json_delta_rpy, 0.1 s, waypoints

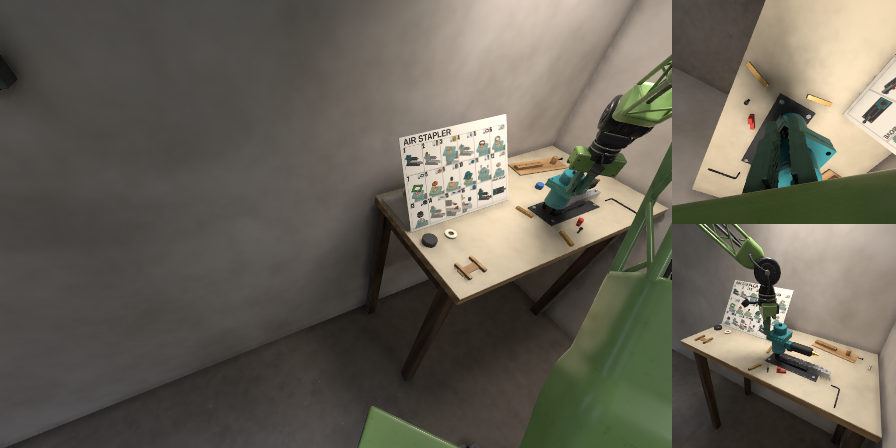R 934 -157 135, 0 0 -100, -2 100 0, 13. Base. Head 23 45. Camera 15 227 692, 65 28 -71, 40 -92 0

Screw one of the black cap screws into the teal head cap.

{"arm": {"position": {"x": 16.9, "y": -2.1, "z": -0.5}, "rotation": {"roll": 0.1, "pitch": 0.1, "yaw": 0.5}}}
